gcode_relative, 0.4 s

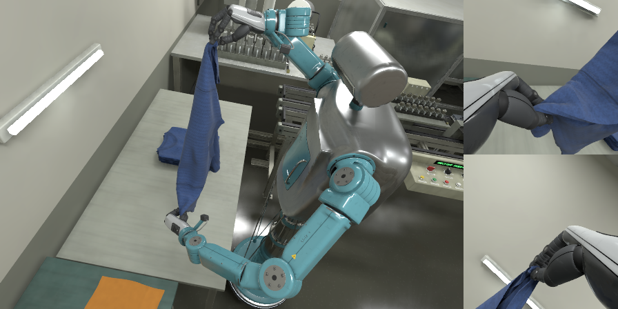R 452 -1 922, 70 12 -70, 69 13 71, 0, tips 12 38 124, 22 48 125, 5 51 124. L 502 185 321, 0 -83 -56, -100 1 -1, 0, tips 16 -38 126, 22 -52 126, 5 -45 125. Base. Camera 342 680 1219, 1 -69 -73, -98 -15 13

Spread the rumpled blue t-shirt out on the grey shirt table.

T1 G91 G1 X-8.8 Y35.4 Z2.8 A0.9 B-3.8 C-0.7 S0.0
T2 G91 G1 X-6.5 Y-21.0 Z-17.9 A-5.3 B0.5 C1.2 S0.0
